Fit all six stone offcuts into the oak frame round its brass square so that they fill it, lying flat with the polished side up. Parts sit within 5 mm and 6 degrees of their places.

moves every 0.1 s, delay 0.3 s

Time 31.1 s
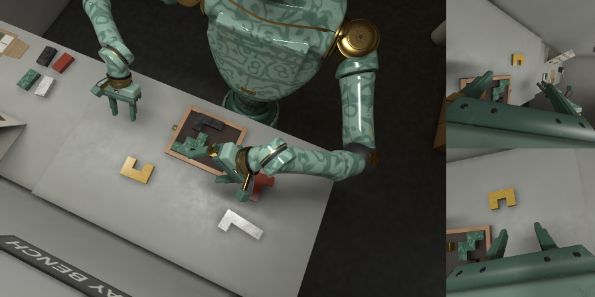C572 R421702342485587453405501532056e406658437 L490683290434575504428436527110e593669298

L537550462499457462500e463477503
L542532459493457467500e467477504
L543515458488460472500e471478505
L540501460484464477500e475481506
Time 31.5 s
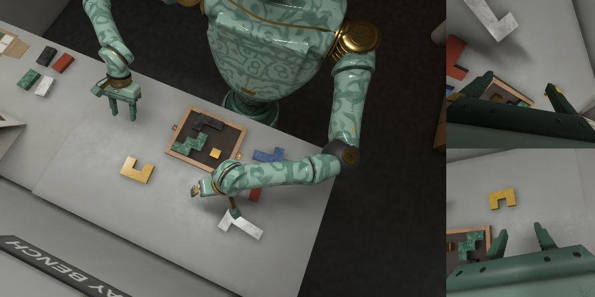C572 R421702342485587453405501532056e406658437 L499713277487599494406486469110e577661298

L534491466484469482500e479484507
L527487474485476487500e485487506
L519488482488483492500e491490504
L511492490493491495500
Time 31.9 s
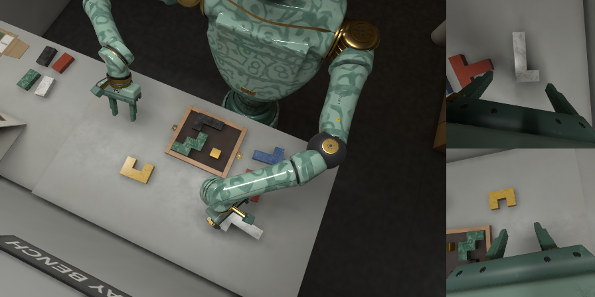C572 R421702342485587453405501532056e406658437 L515716261527594480433504426110e566653300

L504496496497497498500
L501499499
hold
hold
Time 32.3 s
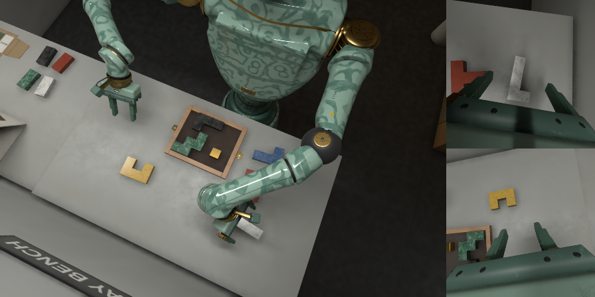C572 R421702342485587452405501532056e406658437 L520713256538589475446500416110e563650301

L504512499500499500460
L507524499500499500460
L509534498500499500460
L509537497
L509535498e500518502
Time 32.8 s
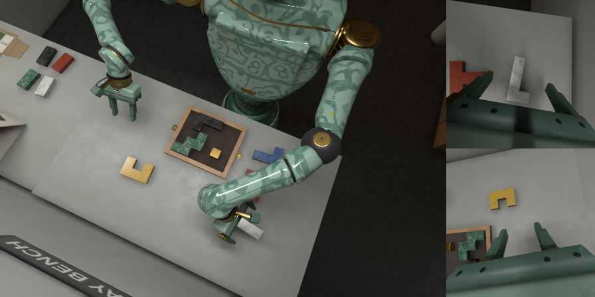C572 R421702342485587452405501532056e406658437 L521716256539589476447500415110e564653301

L507529499
L505521499500500500463
L504515499
L502507499
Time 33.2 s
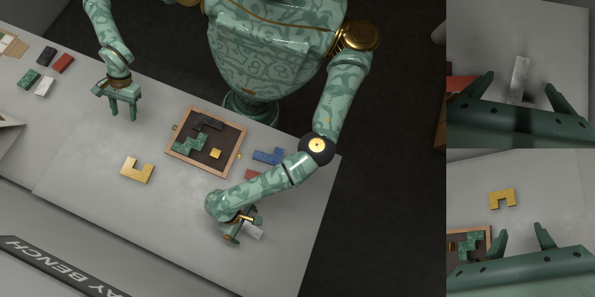C572 R421702342485587453405501532056e406657437 L525731255539589476447500415077e564661302

L501502500
hold
hold
hold
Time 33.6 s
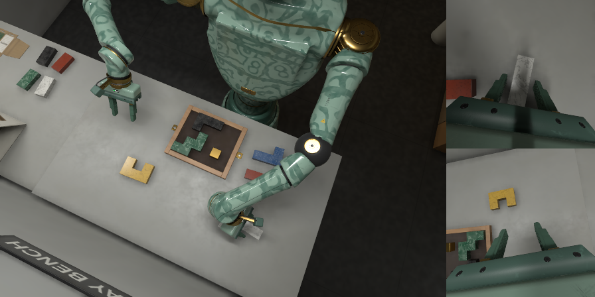C572 R421702342485587452405501532056e406657437 L526736254539589476447500415055e564664302

hold
hold
L500499501
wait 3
L501499500500500501460
L501499500500500501460
L500499500500500500460
L500500501500500500490
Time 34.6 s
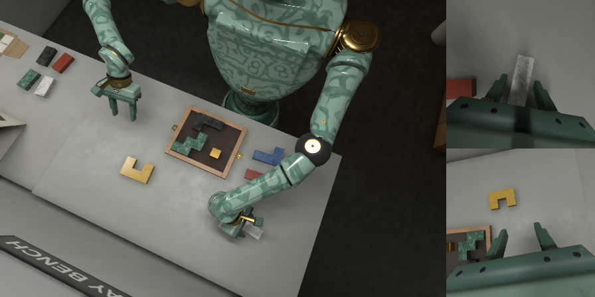C572 R421702342485587452405501532056e406657437 L526736254539589476447500415055e564664302

L500493501500500500490
L500481501500500500490
L499473501500504500500
L498474503500511500500
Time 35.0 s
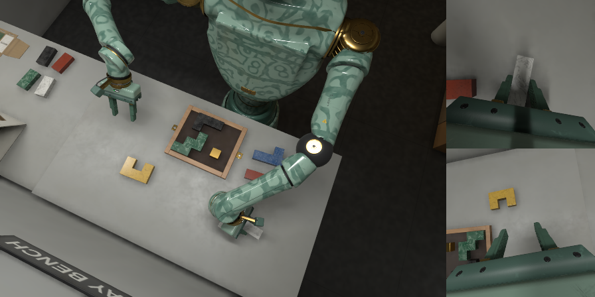C572 R421702342485587453405501532056e406658437 L526735254539589476447500415035e565663302

L497479506500516500500
L496483508500519500500
L494485510501519500500
L493487511501519500500
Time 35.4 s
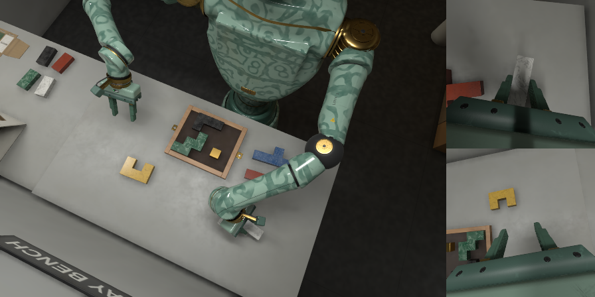C572 R421702342485587452405501532056e406657437 L525725255535589470436500423034e570656299

L492489513501520500500
L492490514500520500500
L491492514500519500500
L491494515500519501500
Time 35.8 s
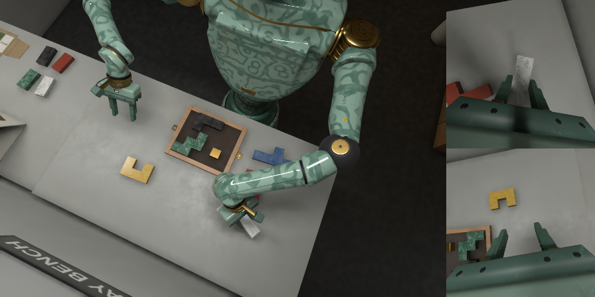C572 R421702342485587453405501532056e406657437 L523720260525589462417500445034e576650297

L490495515501520501500
L491496516501520500500
L491497516501519500500
L490497516500519500500
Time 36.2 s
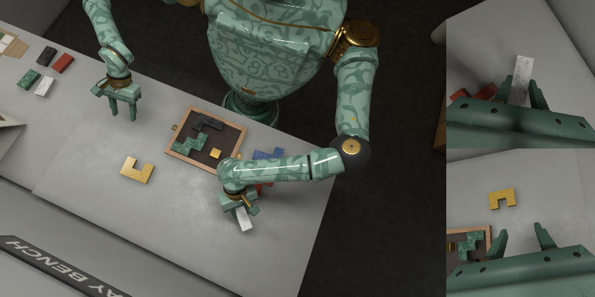C572 R421702342485587453405501532056e406657437 L519718266513589456404500471034e580648296

L490497515500519500500
L491498515501520500500
L491499515501520500500
L491499516500519501500
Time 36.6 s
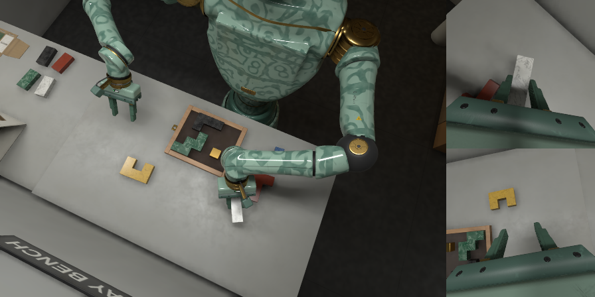C572 R421702342485587453405501532056e406657437 L514717272501589454400500499034e583647295

L491499516500519500500
L490499516501520500500
L490499516501520500500
L491499516501519500500
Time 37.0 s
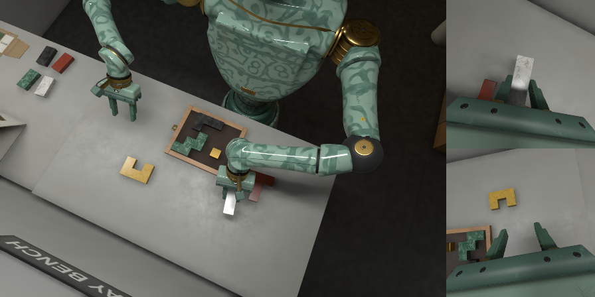C572 R421702342485587453405501532056e406657437 L510717278488589456404500528034e586647295

L491498515500519500500
L491498515500520500500
L491499515500520500500
L491499516501519500500
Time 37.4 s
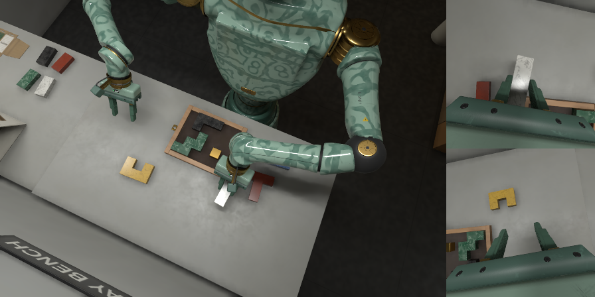C572 R421702342485587453405501532056e406657437 L506717284476589462416501554034e588647295

L491499516501519500500
L491498516501520500500
L491498516500520500500
L491499515500519501500e499497500
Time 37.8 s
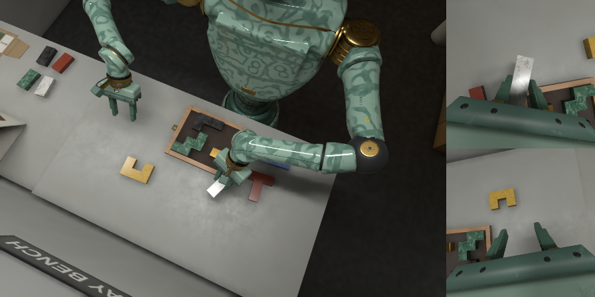C572 R421702342485587453405501532056e406657437 L502717291466589470435501576034e589648295

L491499515501519500500
L491498516501520500500
L490498516500520500500
L490500515500519500500
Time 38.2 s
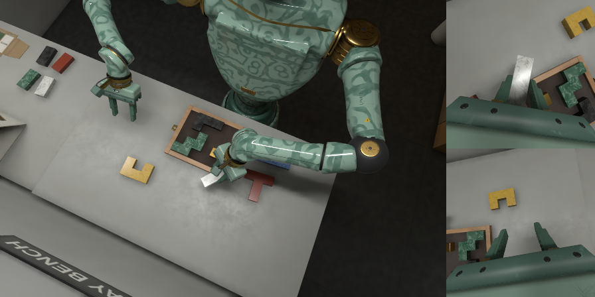C572 R421702342485587453405501532056e406658437 L498717297459589481459500591034e589647295

L491500515500519500500
L491500515500520500500
L491500515500520500500
L491501515500519500500
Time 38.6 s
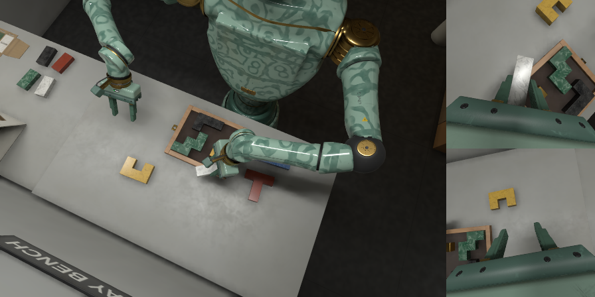C572 R421702342485587453405501532056e406658437 L494718303455589494487500599034e586648295

L491502515500519500500
L491503515500520500500
L492504514500519500500
L493505512500517500500
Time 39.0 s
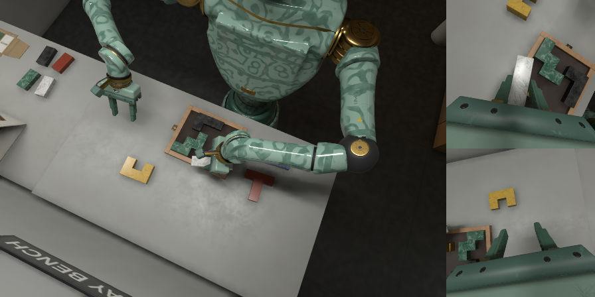C572 R421702342485587453405501532056e406658437 L489719309455589507515500599034e583649296

L495508509500513500500
L497513507500507500500
L499513505
L500506502
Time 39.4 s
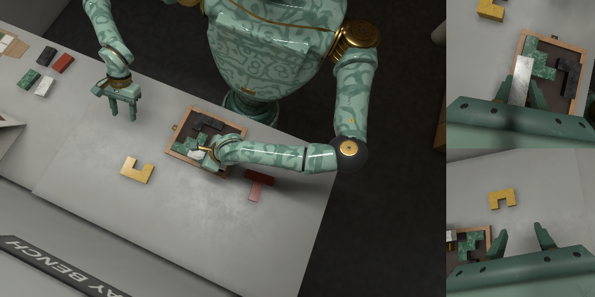C572 R421702342485587453405501532056e406658437 L486722314458589518539500592034e578651296

hold
hold
hold
L500501501500500499500
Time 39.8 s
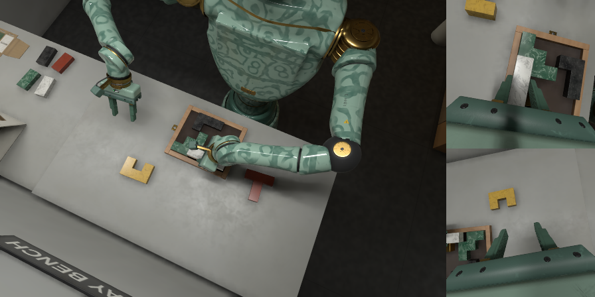C572 R421702342485587452405501532056e406658437 L486725315458589518541500591034e577654297

L500504501
L500505501
L501503501
hold
hold
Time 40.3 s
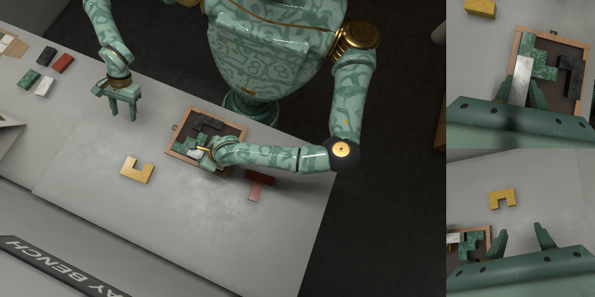C572 R421702342485587453405501532056e406658437 L485727316459589518541500591034e576655297

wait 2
L501500500
L501501500
L501503501
L501505501
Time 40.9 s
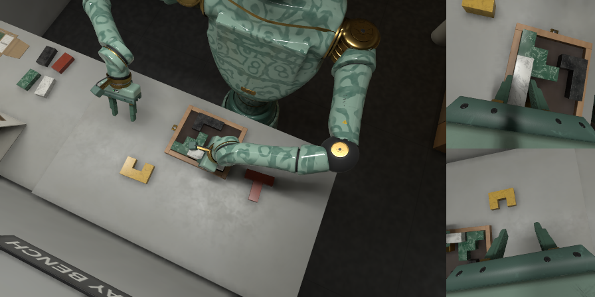C572 R421702342485587453405501532056e406658437 L486727316459589518541500591034e576655297

L501506501
L500506500
L500506500
L500506500500501499500
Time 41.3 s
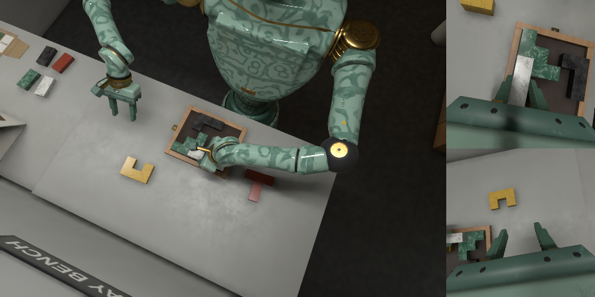C572 R421702342485587453405501532056e406658437 L486730316459589518541500591034e576657297

L501505500
L501503500500500500500
hold
hold
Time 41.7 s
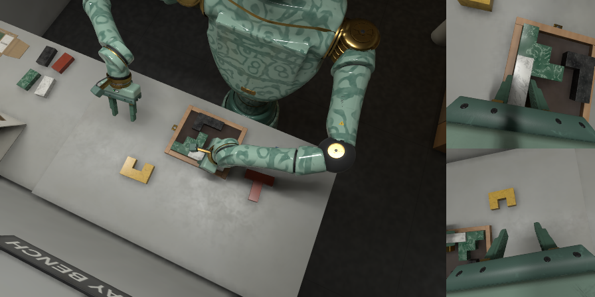C572 R421702342485587453405501532056e406658437 L486733316460590519542499591034e575658298

hold
L500501500500500499513
hold
hold
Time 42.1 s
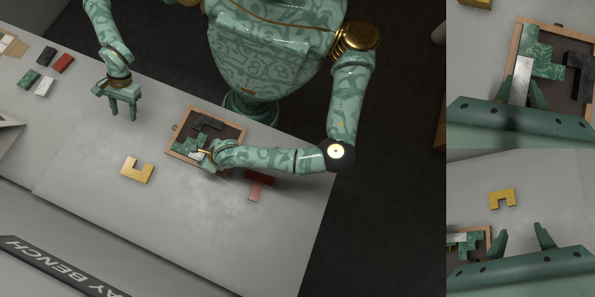C572 R421702342485587452405501532056e406658437 L486733316459589519541500591034e576659298

hold
hold
hold
L501486500500499500500
L504473499500496500500
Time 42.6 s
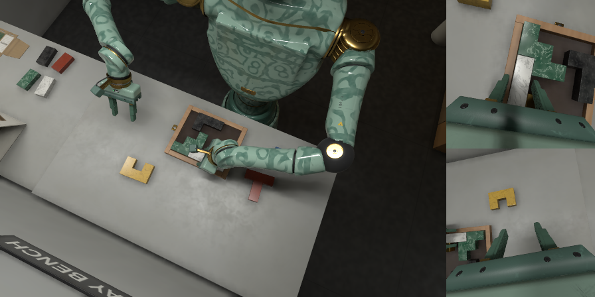C572 R421702342485587452405501532056e406658437 L486734316459589519541499591047e575659298

L513467495500490501500
L523468490500485501500
R501499500 L532473485500482501500
L537480483501481500500
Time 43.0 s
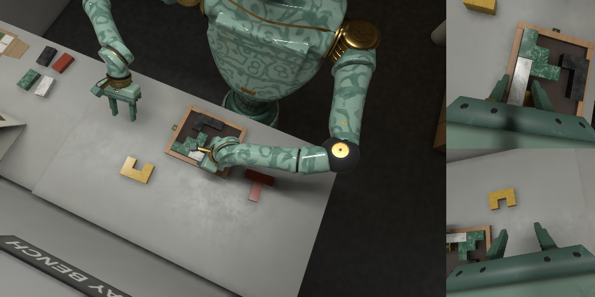C572 R421702342485587452405501532056e406658437 L488725315458589516535500594047e579653296

L541487483501481500500e544487499
L542490482500481500500e544489502
L543492481500481500500e544493505
L543492481500480500500e543496508
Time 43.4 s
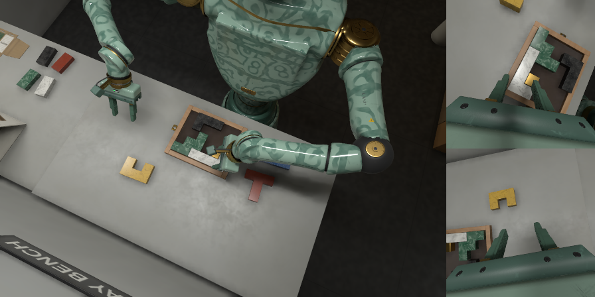C572 R421702342485587452405501532056e406658437 L503716308454589504509500600047e597646295

L543493481500480500500e543497510
L542493481500481500500e542497512
L542493481500481500500e540498514
R501500498 L542492481500481500500e540499517
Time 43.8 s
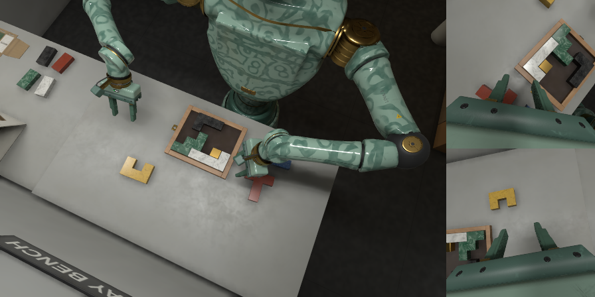C572 R421702342485587452405501532056e406657437 L520712300454588491480500598047e615644298

R505504489499501501500 L543492481499480500500e539500519
R510510477 L543493481499480500500e535499520
R514517465 L542494480500481500500
R517520457500501500500 L542493479500481500500
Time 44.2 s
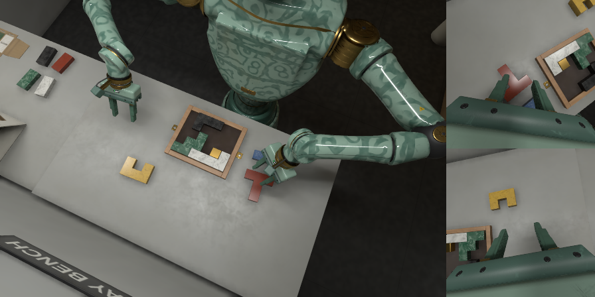C572 R422703340484586452405501532056e406659435 L538709292457587478454500589047e632644305

R520522454499502500500 L543492480499481500500
R520523455 L543492481499481500500
R519525458498501501500 L542492482499481500500
R516527463 L540493482499481499500
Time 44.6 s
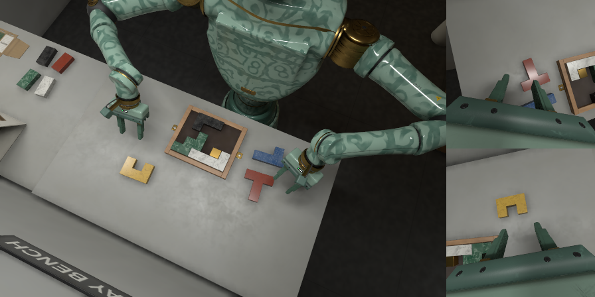C572 R429711324484586452406501534056e409673416 L556706284464587466431500573047e646644315

R511527475499501501500 L535494484500484499500
R506523487 L528495487500489500500
R503514496 L516497493500494500500
R501505499 L506498498
